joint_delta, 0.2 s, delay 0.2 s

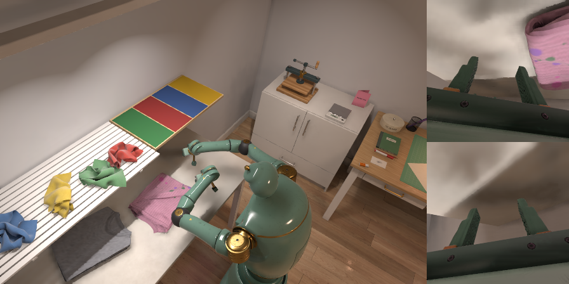R joints 94 23 -82 68 75 -99 -71, 730 -221 873, 50 -31 -81, 53 85 0, 60. L joints 92 6 -83 98 82 -96 -92, 532 -97 878, 43 -27 -86, 52 85 0, 60. Torso joints 215. Base. Camera -68 841 2302, 36 -61 -70, -82 -57 8

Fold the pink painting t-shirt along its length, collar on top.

B493395622
